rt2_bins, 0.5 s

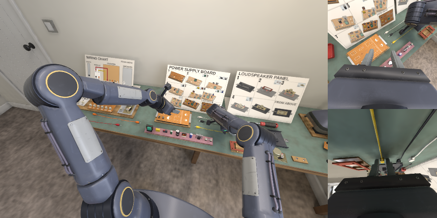R 658 -206 18, 9 -70 -71, 99 13 0, 19. L 554 163 200, 58 -40 -71, -57 -82 0, 50. Base. Camera 49 30 735, 65 25 -72, 36 -93 0

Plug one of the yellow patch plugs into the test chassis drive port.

0 128 130 140 129 128 128 254 128 128 128 128 128 128 139 128 128 128
